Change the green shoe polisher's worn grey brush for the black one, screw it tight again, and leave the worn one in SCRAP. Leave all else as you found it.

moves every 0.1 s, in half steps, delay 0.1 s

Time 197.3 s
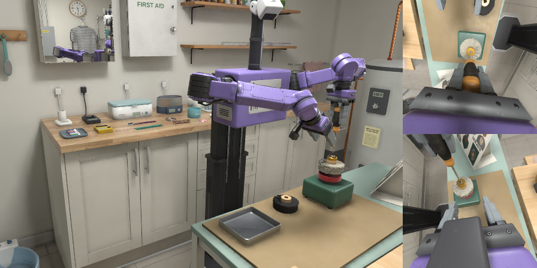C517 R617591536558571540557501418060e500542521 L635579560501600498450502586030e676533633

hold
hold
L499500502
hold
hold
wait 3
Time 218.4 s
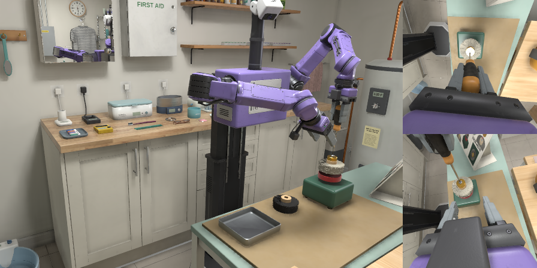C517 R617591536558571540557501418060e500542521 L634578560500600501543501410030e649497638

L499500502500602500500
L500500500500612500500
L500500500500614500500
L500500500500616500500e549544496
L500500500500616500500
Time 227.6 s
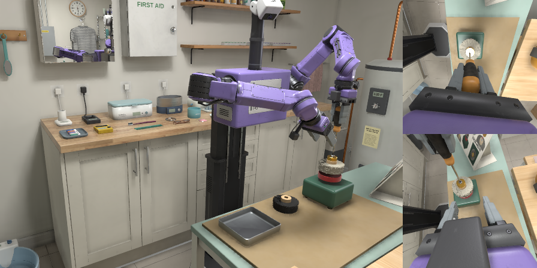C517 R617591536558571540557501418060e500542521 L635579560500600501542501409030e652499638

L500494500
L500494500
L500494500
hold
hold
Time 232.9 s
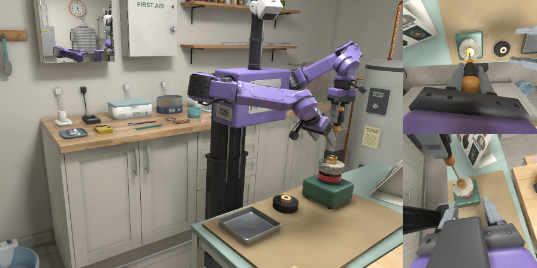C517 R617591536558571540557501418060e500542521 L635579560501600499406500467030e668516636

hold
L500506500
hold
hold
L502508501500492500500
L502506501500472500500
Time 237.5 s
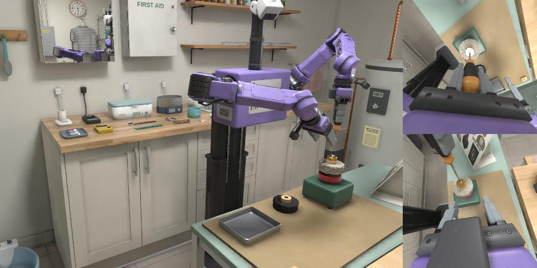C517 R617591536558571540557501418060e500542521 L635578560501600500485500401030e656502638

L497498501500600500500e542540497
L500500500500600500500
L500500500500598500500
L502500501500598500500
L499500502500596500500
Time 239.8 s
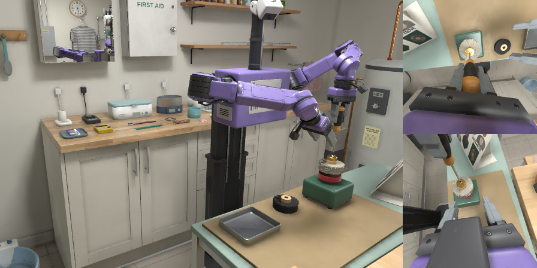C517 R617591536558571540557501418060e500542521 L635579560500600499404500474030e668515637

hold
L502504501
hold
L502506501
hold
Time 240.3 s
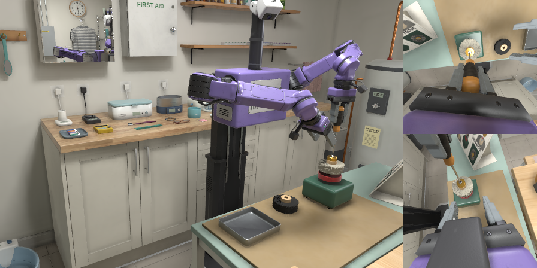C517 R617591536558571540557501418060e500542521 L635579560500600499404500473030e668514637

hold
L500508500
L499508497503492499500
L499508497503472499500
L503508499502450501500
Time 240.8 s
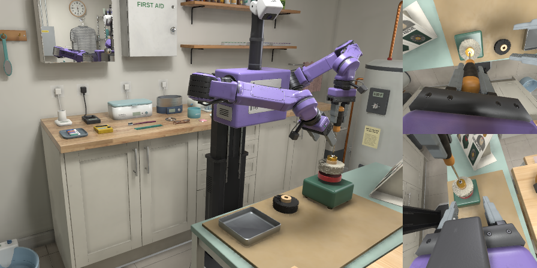C517 R617591536558571540557501418060e500542521 L635579560500600499404500473030e668514637

L502508501500434500500
L502508501500428500500
L501508503500426500500
L503508499502424501500
L503508499502424501500
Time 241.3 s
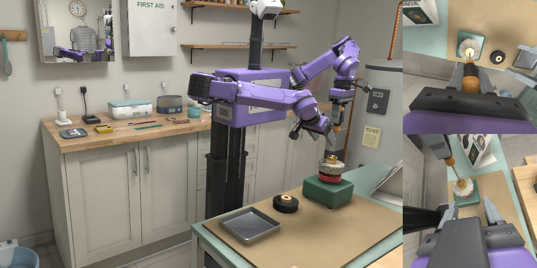C517 R617591536558571540557501418060e500542521 L635579560501600499422500438030e664510637

L499508497503424499500
L497510501501424498500
L497508501501424498500
L499508502500424500500
L501508498502422501500
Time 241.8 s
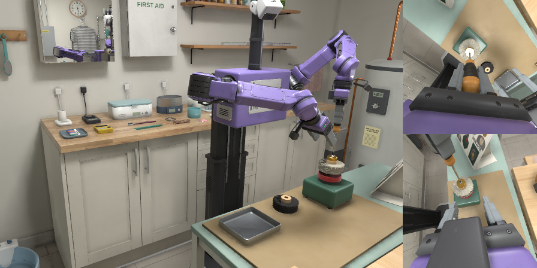C517 R617591536558571540557501418060e500542521 L635579560501600500462500407030e658504638

L501510498502422501500
L501510498502424501500
L500508500500424500500
L500504500500434500500
L502500501
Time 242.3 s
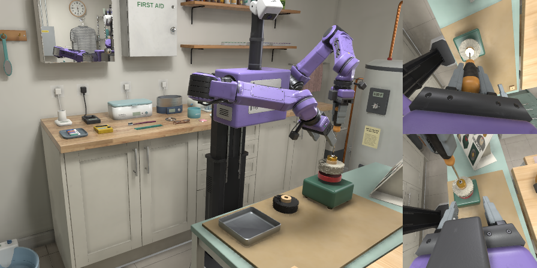C517 R617591536558571540557501418060e500542521 L635579560501600501513500401030e651499638

L502498501500484500500
L501498503500500500500
L502496501500508500500
hold
L500494500
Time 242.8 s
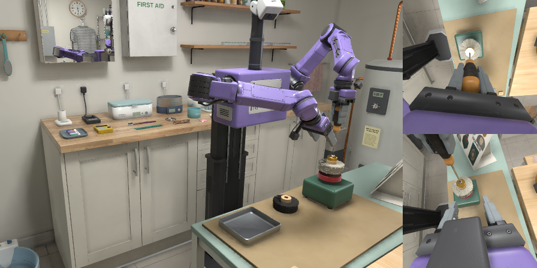C517 R617591536558571540557501418060e500542521 L635579560501600500528500404030e649497638

L500494500
L500494500
hold
hold
hold
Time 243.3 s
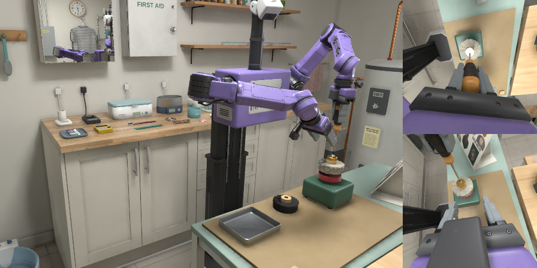C517 R617591536558571540557501418060e500542521 L635578560501600501526500403030e649497638

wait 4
L500500500500502500500
L500500500500524500500
L500498500500554500500
L500498500500580500500
L500498500500592500500
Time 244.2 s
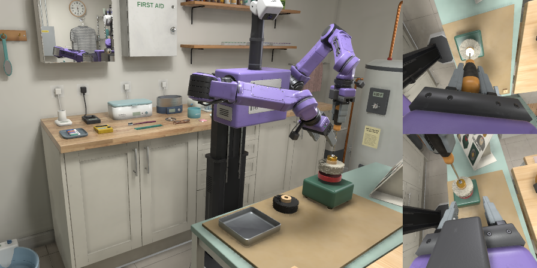C517 R617591536558571540557501418060e500542521 L635578560501600501520501402030e650498638

L499500502500598500500
L499500502500598500500
L502500501499598502500
L502500501499598502500
L500500500500600500500e541542494
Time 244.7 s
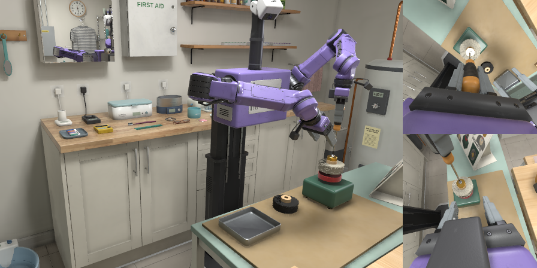C517 R617591536558571540557501418060e500542521 L635578560501600500453501412030e658504638

L500498500500600500500
L501498498500600500500
L501498498500596500500
L498500499500574500500
L500500500500544500500
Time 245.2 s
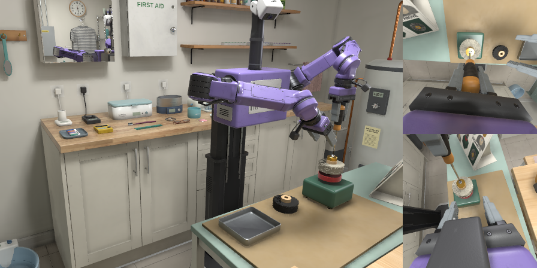C517 R617591536558571540557501418060e500542521 L635577560501600500408500462030e666511637

hold
hold
hold
L500498500500502500500
hold
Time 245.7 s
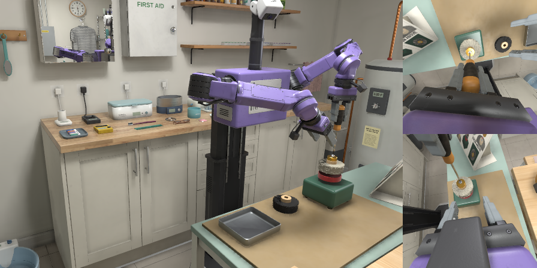C517 R617591536558571540557501418060e500542521 L635577560501600500402501480030e667513637

hold
hold
L499500502
hold
L497500501
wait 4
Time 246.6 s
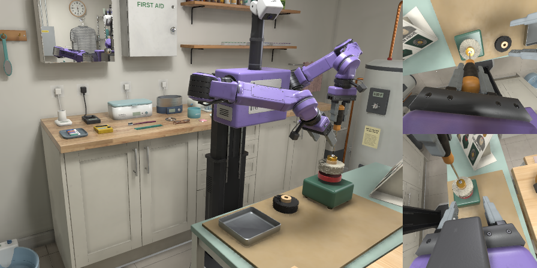C517 R617591536558571540557501418060e500542521 L635577560501600500402501481030e667513637

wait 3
L499500502
L499502502
L499504502
L500506500
L500506500
L500506500
L500506500
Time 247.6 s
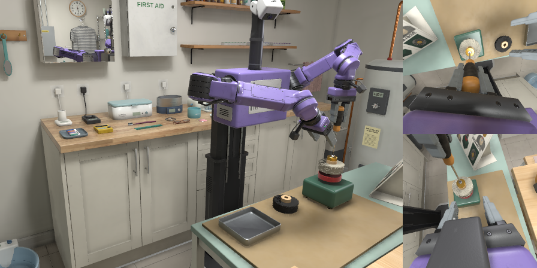C517 R617591536558571540557501418060e500542521 L635578560501600500402500481030e667514637

L500506500
hold
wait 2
L502504501
hold
L502506501
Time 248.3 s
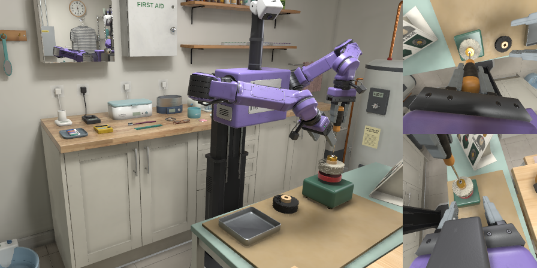C517 R617591536558571540557501418060e500542521 L635579560501600499402501481030e667514636

hold
L500508500
L501508503500492500500
L501506503500470500500
L501508503500448500500
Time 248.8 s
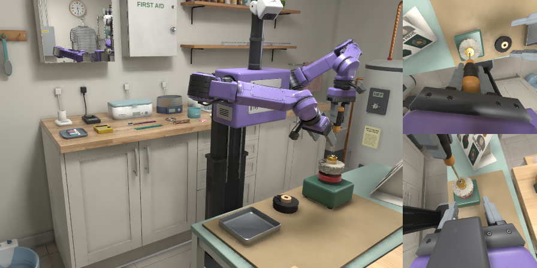C517 R617591536558571540557501418060e500542521 L635579560501600499402500480030e667514637

L503508499502434501500
L503508499502428501500
L503508499502426501500
L503508499502424501500
L499508497503424499500
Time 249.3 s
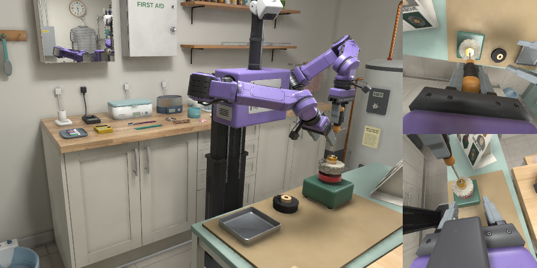C517 R617591536558571540557501418060e500542521 L635579560500600499418500443030e664509638

L499508497503424499500
L497508501501424498500
L501508503500424500500
L501508503500424500500
L499508502500424500500
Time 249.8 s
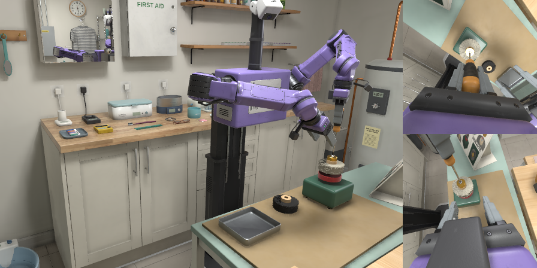C517 R617591536558571540557501418060e500542521 L635579560501600500456500410030e657503638

L501508498502424501500
L501508498502424501500
L501508498502424501500
L499504502500434500500
L501498503
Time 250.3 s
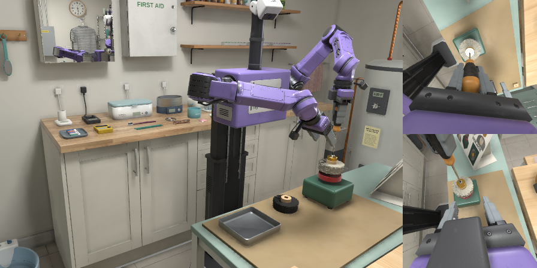C517 R617591536558571540557501418060e500542521 L635579560501600500506500400030e651498638

L502496501500482500500
L503496499502500501500
L501496498502508501500
L500496500
L500494500
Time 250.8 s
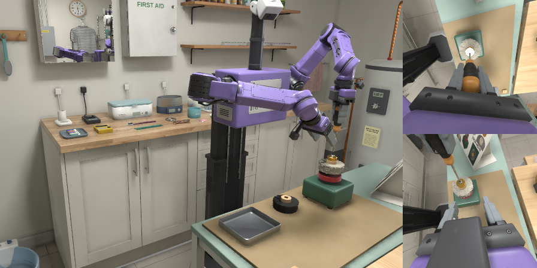C517 R617591536558571540557501418060e500542521 L635578560500600501521501402030e648497638

L500494500
L500494500
hold
hold
hold
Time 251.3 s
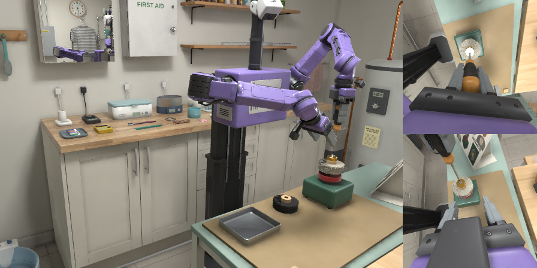C517 R617591536558571540557501418060e500542521 L635577560500600501519501402030e648497638

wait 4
L499500502498512499500
L498500504498540499500
L500500500500568500500
L499500502500586500500
L498498499500594500500
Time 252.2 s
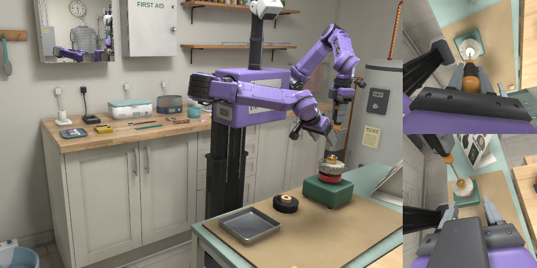C517 R617591536558571540557501418060e500542521 L635578561501600500503500400030e651498639

L498500499500598500500
L500498500500598500500
L500498500500598500500
L500498500500598500500
L500500500500600500500e541542494
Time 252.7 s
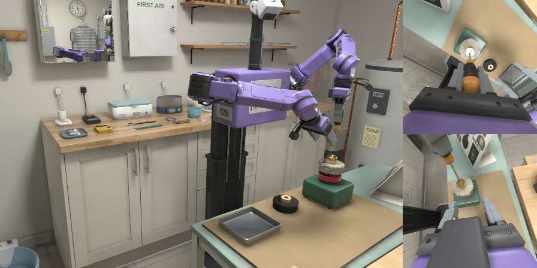C517 R617591536558571540557501418060e500542521 L635577560501600500441500419030e658504638

L502500501499600502500
L502500501499600502500
L502500501499588502500
L500500500500560500500
hold
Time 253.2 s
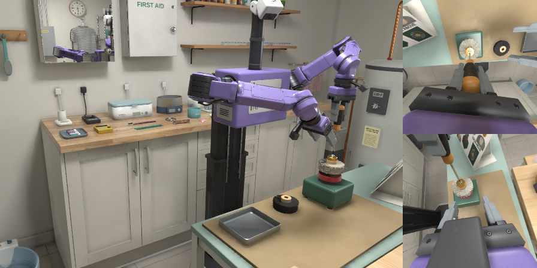C517 R617591536558571540557501418060e500542521 L635577560500600499405500468030e666511637

hold
hold
hold
hold
hold
L499502502
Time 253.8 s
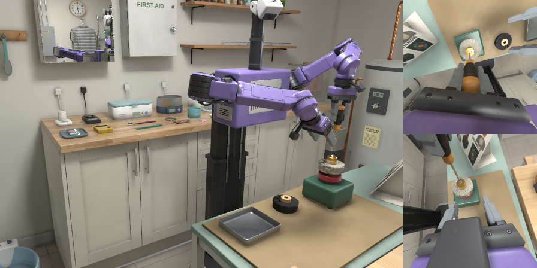C517 R617591536558571540557501418060e500542521 L635577560500600499401500487030e667513637

L499504502
L500506500
L500506500
L500506500
L500506500
L500506500
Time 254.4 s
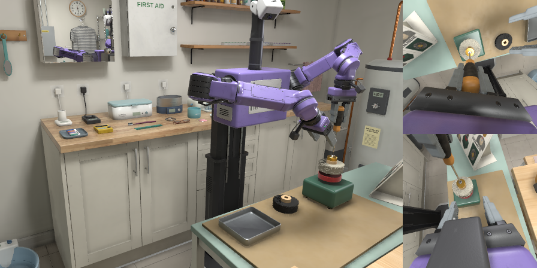C517 R617591536558571540557501418060e500542521 L635578560500600499401500487030e667513637

L500506500
hold
L500506500
hold
hold
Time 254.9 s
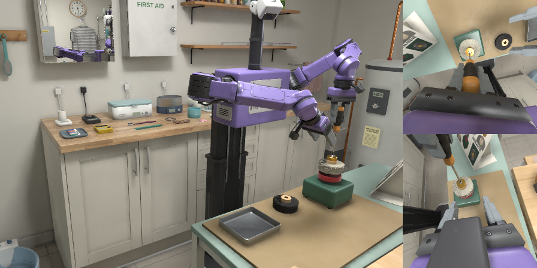C517 R617591536558571540557501418060e500542521 L635579560500600499401500487030e667513637

hold
hold
L500506500
L500508500500492500500
L500508500500472500500
L500508500500450500500
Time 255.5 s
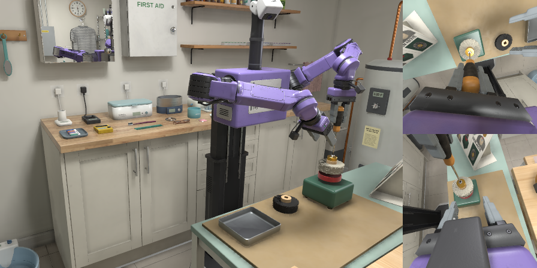C517 R617591536558571540557501418060e500542521 L635579560500600499401500485030e667513637

L501508498502434501500
L501508498502428501500
L501508498502424501500
L500508500500424500500
L500508500500424500500
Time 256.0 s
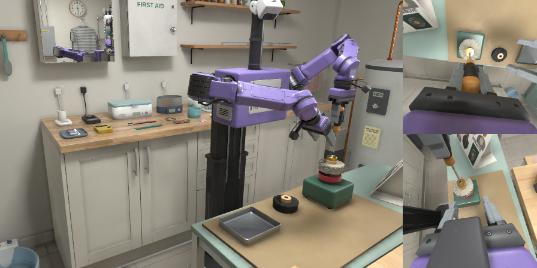C517 R617591536558571540557501418060e500542521 L635579560501600500417500445030e663508637

L500508500500424500500
L500508500500424500500
L500508500500424500500
L500508500500424500500
L500508500500424500500
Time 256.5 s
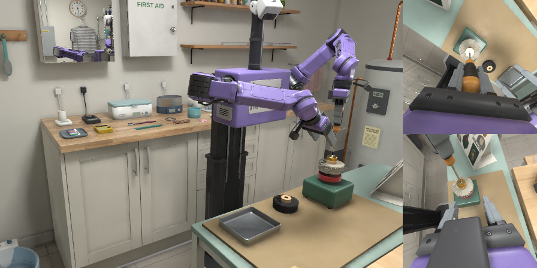C517 R617591536558571540557501418060e500542521 L635579560501600500454500411030e657503638

L501508498502424501500
L501508498502424501500
L501508498502424501500
L500504500500432500500
L500498500500458500500
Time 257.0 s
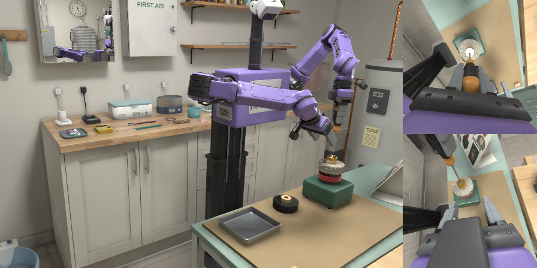C517 R617591536558571540557501418060e500542521 L635579560501600501503501400030e650498638

L500498500500482500500
L500498500500500500500
L504496502499506502500
hold
L500494500500504500500
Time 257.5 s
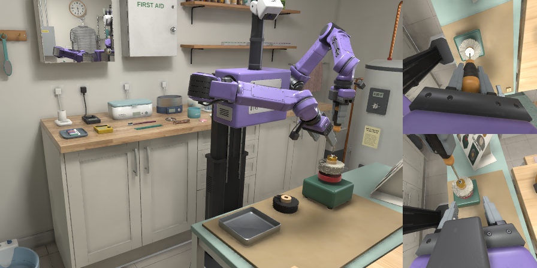C517 R617591536558571540557501418060e500542521 L635578560501600501514500401030e647496638

L500492500
hold
hold
hold
hold
hold
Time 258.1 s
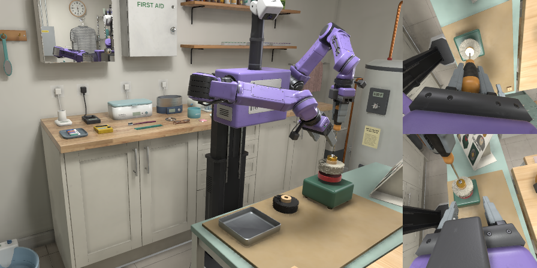C517 R617591536558571540557501418060e500542521 L635577560501600501512501401030e648496638

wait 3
L500500500500512500500
L500500500500540500500
L499500502500568500500
L499500502500586500500
L502500501499594502500
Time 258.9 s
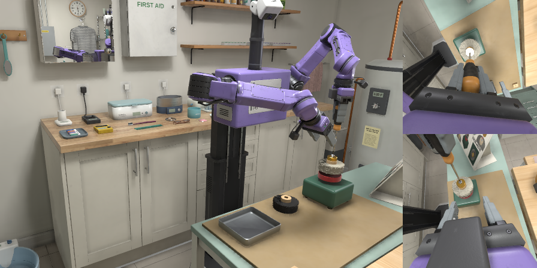C517 R617591536558571540557501418060e500542521 L635577560501600501496501400030e650497638

L502500501499598502500
L502498501499598502500
L498498499500598500500
L500500500500598500500
L500500500500600500500
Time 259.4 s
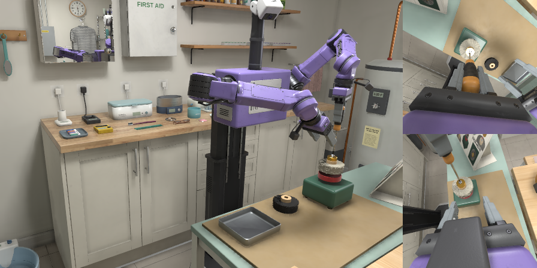C517 R617591536558571540557501418060e500542521 L635577560501600500441500419030e658504638

L502500501499600502500e540542496
L500500500500600500500
L500500500500588500500
L500500500500560500500
hold
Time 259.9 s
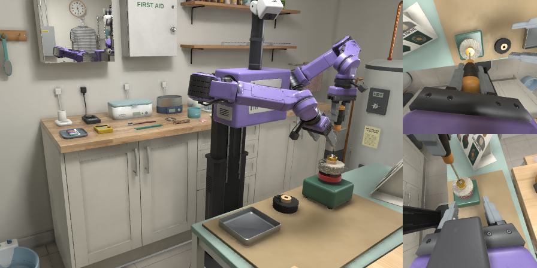C517 R617591536558571540557501418060e500542521 L635578560500600500402500481030e665511637

hold
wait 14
L497498501
hold
hold
hold
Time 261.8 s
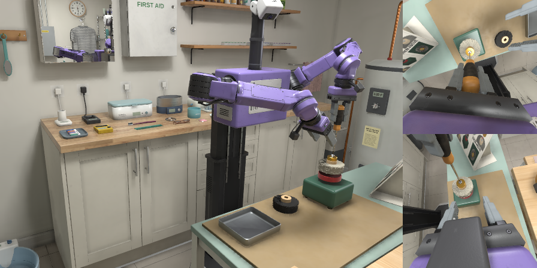C517 R617591536558571540557501418060e500542521 L635577560500600500400500494030e666512637

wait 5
L500500500
L500502500
L500504500
L500506500
L500506500
L500506500
L500506500
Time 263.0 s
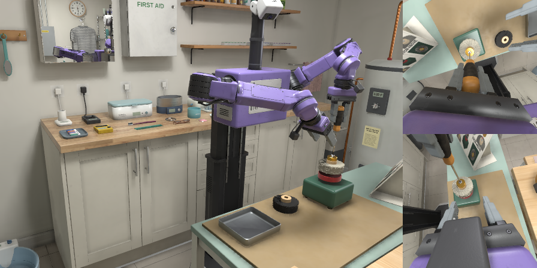C517 R617591536558571540557501418060e500542521 L635578560500600500400500494030e666512637

L500508500
hold
L500506500
hold
hold
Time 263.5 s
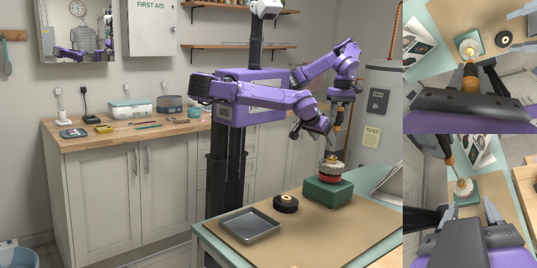C517 R617591536558571540557501418060e500542521 L635579560500600499400500494030e666513637

hold
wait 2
L500506500
L500508500500492500500
L500508500500472500500
L500508500500450500500
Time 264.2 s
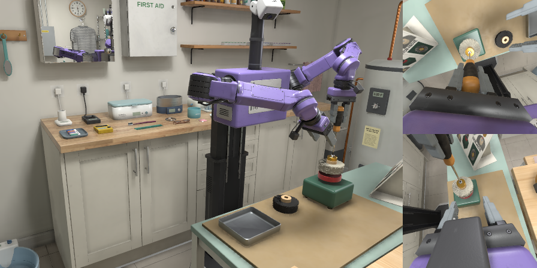C517 R617591536558571540557501418060e500542521 L635579560500600499400500493030e666512637

L500508500500434500500
L500508500500428500500
L500508500500426500500
L500508500500424500500
L504508500501424503500
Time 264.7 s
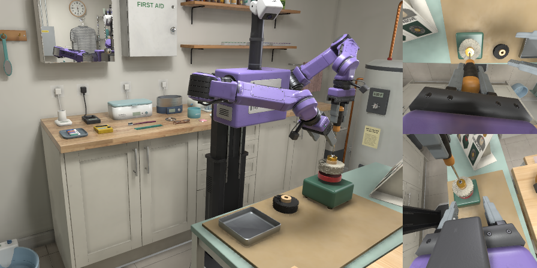C517 R617591536558571540557501418060e500542521 L635579560501600499411501455030e662508637

L504508500501424503500
L501508498502424501500
L500508500500424500500
L500508500500424500500
L500508500500424500500
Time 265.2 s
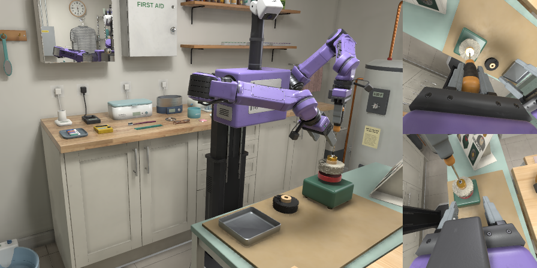C517 R617591536558571540557501418060e500542521 L635579560501600500444500417030e657502638

L500508500500424500500
L501508498502424501500
L501508498502424501500
L500504500500434500500
L502498501500458500500
